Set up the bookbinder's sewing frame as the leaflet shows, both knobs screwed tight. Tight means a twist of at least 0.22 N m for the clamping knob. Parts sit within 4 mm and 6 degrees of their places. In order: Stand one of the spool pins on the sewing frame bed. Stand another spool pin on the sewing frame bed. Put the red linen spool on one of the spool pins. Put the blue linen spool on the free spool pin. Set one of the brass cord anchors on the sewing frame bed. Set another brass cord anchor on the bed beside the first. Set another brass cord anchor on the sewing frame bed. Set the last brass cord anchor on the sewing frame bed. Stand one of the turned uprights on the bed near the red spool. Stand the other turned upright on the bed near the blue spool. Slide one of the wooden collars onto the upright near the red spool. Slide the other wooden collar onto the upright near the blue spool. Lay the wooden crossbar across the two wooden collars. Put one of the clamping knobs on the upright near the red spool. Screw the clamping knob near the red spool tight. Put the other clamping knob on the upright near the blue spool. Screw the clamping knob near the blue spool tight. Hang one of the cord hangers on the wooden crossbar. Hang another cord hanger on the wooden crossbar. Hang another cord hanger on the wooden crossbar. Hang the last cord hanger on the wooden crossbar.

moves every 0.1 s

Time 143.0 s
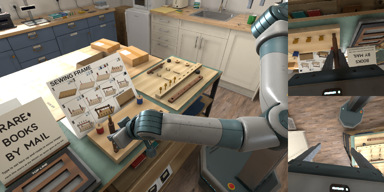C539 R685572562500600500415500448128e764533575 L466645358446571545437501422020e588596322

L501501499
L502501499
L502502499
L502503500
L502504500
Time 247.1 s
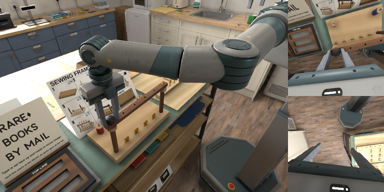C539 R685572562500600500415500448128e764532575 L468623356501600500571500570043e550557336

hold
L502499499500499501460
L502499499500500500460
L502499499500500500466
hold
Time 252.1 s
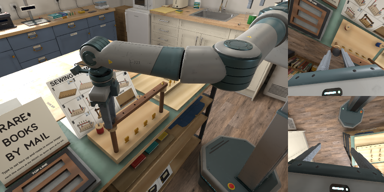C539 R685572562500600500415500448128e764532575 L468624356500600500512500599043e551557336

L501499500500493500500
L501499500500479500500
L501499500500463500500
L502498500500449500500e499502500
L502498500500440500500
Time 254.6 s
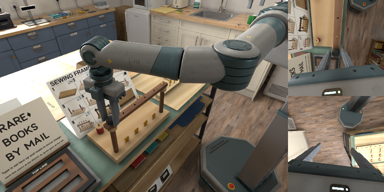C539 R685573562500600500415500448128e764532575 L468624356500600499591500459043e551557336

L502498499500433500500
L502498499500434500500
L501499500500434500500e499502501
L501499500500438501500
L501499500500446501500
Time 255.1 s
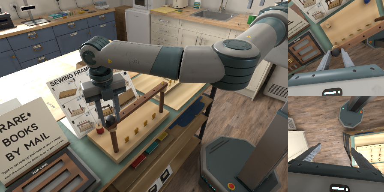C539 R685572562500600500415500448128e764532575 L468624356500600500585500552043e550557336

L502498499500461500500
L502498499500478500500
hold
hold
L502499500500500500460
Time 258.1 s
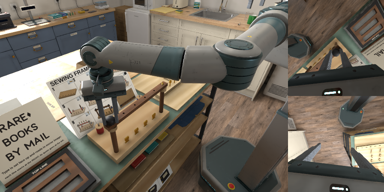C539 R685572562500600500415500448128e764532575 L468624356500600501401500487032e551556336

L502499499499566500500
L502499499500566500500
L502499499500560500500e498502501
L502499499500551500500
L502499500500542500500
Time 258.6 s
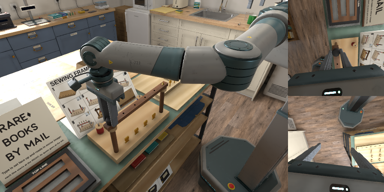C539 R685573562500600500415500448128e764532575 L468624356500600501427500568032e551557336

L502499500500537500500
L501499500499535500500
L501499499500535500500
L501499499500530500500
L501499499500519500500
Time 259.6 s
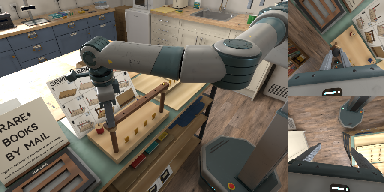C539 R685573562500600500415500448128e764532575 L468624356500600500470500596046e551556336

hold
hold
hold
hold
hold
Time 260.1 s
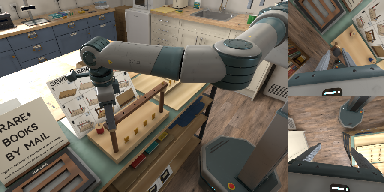C539 R685572562500600500415500448128e764532575 L468624356500600500472500596050e551556336

L501498500
hold
hold
hold
hold
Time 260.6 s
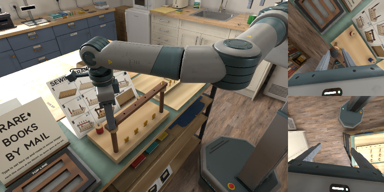C539 R685572562500600500415500448128e764532575 L468624356500600500472500596050e551556336

hold
hold
hold
hold
hold
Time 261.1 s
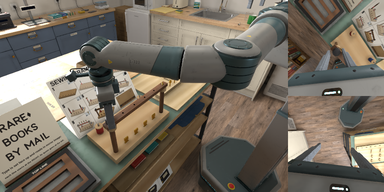C539 R685572562500600500415500448128e764532575 L468624356500600500472500596050e551556336

hold
hold
hold
hold
hold
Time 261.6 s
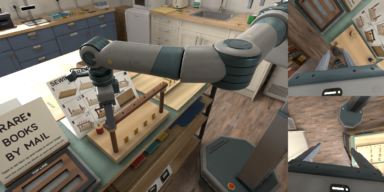C539 R685572562500600500415500448128e764532575 L468624356500600500472500596050e551556336

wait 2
L502488500
L503477502
L507469513500497500500e498499501
L512470528500495500500
L518482544500493500500
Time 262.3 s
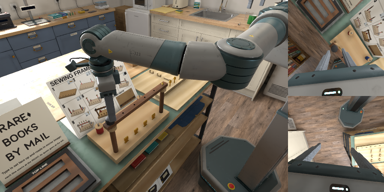C539 R685572562500600500415500448128e764532575 L470616360500600500469500595050e551556336

L522496554499492500500
L524507560500491499500
L525512562500490499500
L525514563501490499500
L525515563501490500500e486505512
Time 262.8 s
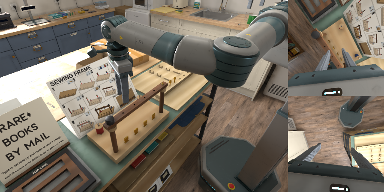C539 R685573562500600500415500448128e764532575 L478617382500600499458501591050e549555338

L525514563501490500500
L525514562501490500500
L526514562501490499500
L526514562501490499500
L526513563501490500500
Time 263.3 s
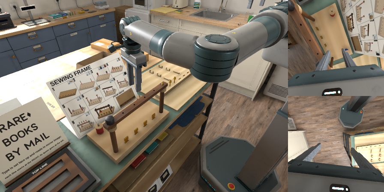C539 R685572562500600500415500448128e764532575 L489624412500600499443501582050e542556345

L526513563501490500500
L526514563500490500500
L525514563500490500500
L525515562501491500500
L525515562501491500500
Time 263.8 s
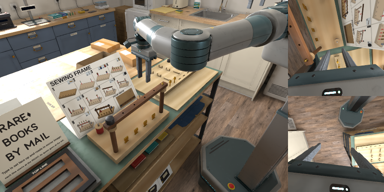C539 R685573562500600500415500448128e764532575 L500631440500600499432501573050e530557360

L525515562501490500500
L525515562500490500500
L525515562500490500500
L525515563501490500500e478507559
L526515563501490500500
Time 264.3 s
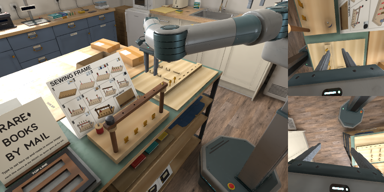C539 R685573562500600500415500448128e764532575 L510638467500600499422501562050e520561383

L526514562501490500500
L526514562501490500500
L526515562501490500500
L525515563500490500500
L525515563500490500500
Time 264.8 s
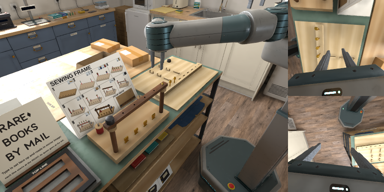C539 R685572562500600500415500448128e764532575 L521645494500600500413501549050e515565410

L525515562500490500500
L525515562501491500500e506512567
L525515562501491501500e509510565
L525515561501490501500
L525515562501490501500
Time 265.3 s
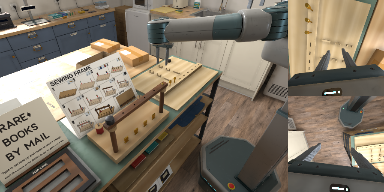C539 R685573562500600500415500448128e764532575 L532652521500600499407501536050e518570439

L525515562501490500500
L524515562501490500500
L524515561501490500500
L524515561501490501500e532511562
L524516560501490501500
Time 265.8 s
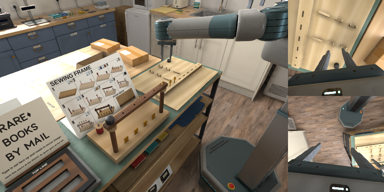C539 R685573562500600500415500448128e764532575 L542659548501600499402501521050e528576466

L523514558501491501500
L521513553501492501500
L516509543501493501500
L512507531501495501500
L506503517501497500500
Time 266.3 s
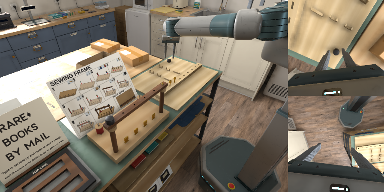C539 R685573563500600500415500448128e764532575 L551665570500600499400500510050e544580487

hold
hold
hold
hold
hold
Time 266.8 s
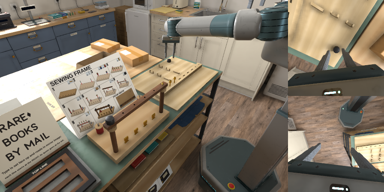C539 R685573562500600500415500448128e765532575 L551665572501600500400501509050e546580488

hold
hold
L499499498
hold
L499499498
hold
hold
L500499498
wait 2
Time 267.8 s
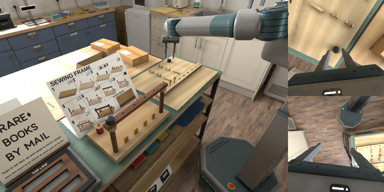C539 R685573562500600500415500448128e765532575 L551665572500600500400501509050e545580488

L500500499500497500500
L500500499500493500500
L500502499500489500500
L499503499500487501500
L499508499500488501500
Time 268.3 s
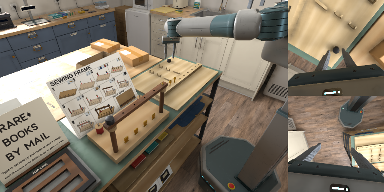C539 R685573562500600500415500448128e765532575 L551666572500600500400500496050e546581488

L499513499501491500500
L499517498e506508505
L500518498
L500513498500500500500
hold
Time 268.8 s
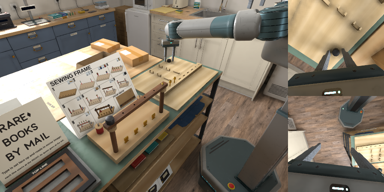C539 R685573562500600500415500448128e765532575 L550673572500600500401500490050e547584489

hold
L500498499500500501460
L501498499500500500460
L501498499500500500465
hold
L500499498
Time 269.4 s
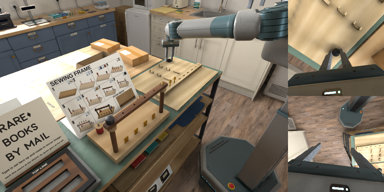C539 R685573562500600500415500448128e765532575 L551673572500600500400500490032e548584489

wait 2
L499488498
L499477494
L496466481500498500500
L493463465500496500500
L489465450500494500500
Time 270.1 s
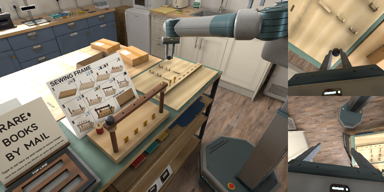C539 R685573563500600500415500448128e765532575 L550664567499600500401499488032e541579483

L488470441500494499500
L487475435499493499500e463485444
L488477434499493499500e467485443
L488477433499493499500e471486443
L488478433499493499500e475488442
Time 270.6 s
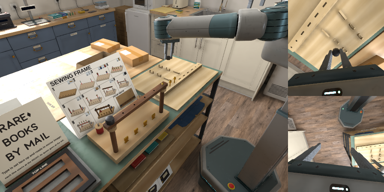C539 R685573562500600500415500448128e765532575 L544654544499600501402499479032e524573458

L487477433499493499500e478487440
L487477434499493499500e482487441
L488477434499493499500e485488438
L488478434499493499500e489487440
L488477434499493499500
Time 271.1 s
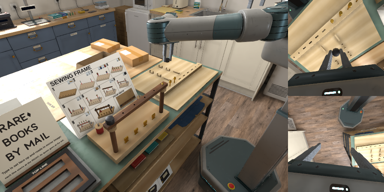C539 R685573562500600500415500448128e765532575 L538643513499600501405500468032e516567431

L488477435499493499500
L488478435499493500500
L487478435499493500500
L487478435499493500500
L487478435499492499500
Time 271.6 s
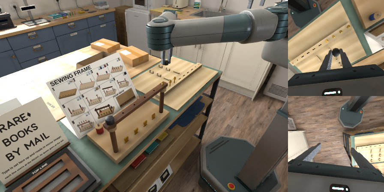C539 R685573562500600500415500448128e765532575 L532634486499600501409500459032e516562402

L487478435499493499500
L487478435499493500500
L487478435500493500500
L487478435499493500500
L488478435499493500500
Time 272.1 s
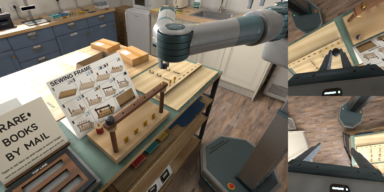C539 R685573562500600500415500448128e764532575 L526625458500600501414500449032e524558372

L488477436499494500500
L489478435499494500500e534498445
L489479436500494500500e536501448
L490484438500493500500
L491489444500493500500
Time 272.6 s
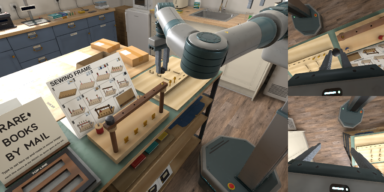C539 R685572562500600500415500448128e764532575 L520616430500600501419500441032e540557347

L494500459499494500500
L496509476
L499511490
L500506497
hold
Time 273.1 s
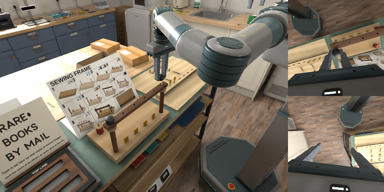C539 R685573562500600500415500448128e764532575 L518618420500600500422500437032e547557340

hold
hold
hold
hold
L502499501
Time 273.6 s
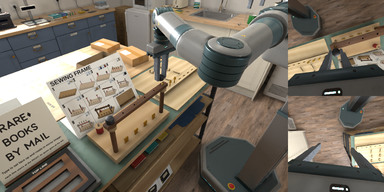C539 R685572562500600500415500448128e764532575 L518618419500600500422500437032e547557340

hold
hold
hold
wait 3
L505500495
L508501491
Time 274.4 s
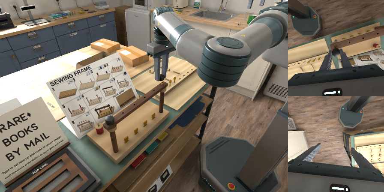C539 R685573562500600500415500448128e764532575 L518618419500600500422500437032e547557339

L509503488
L508503489e508503492
L505502493500500499500
hold
hold
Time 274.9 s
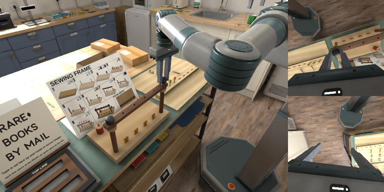C539 R685572562500600500415500448128e764532575 L521620416501600500422500437032e550557336

hold
hold
hold
hold
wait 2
L501500500
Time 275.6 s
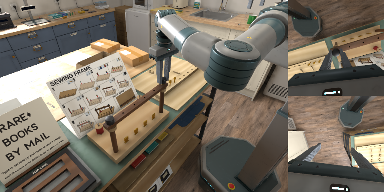C539 R685572562500600500415500448128e764532575 L521620416501600500422501437032e550557336

L502501499
L502502499
L502503499
L502503499
L501503499
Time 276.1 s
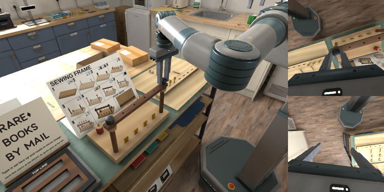C539 R685572562500600500415500448128e764532575 L521621416501600500422501437032e551557336

L501502499
L501502500
L502501500
L502501500
L502502500
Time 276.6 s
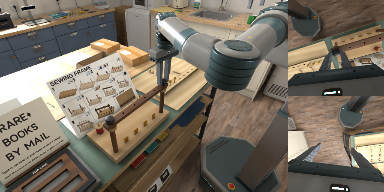C539 R685572562500600500415500448128e764532575 L521622416501600500422500437032e551557336

L501503499
L501499499
hold
hold
hold
hold
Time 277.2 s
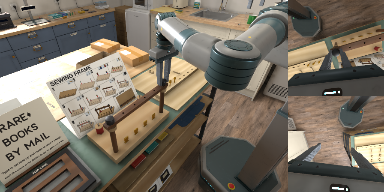C539 R685573562500600500415500448128e764532575 L521622416501600500422500437032e551557336

hold
L501499500500514500500
L501499500500530500500
L501499500500547500500e498501501
L502499499500558500500
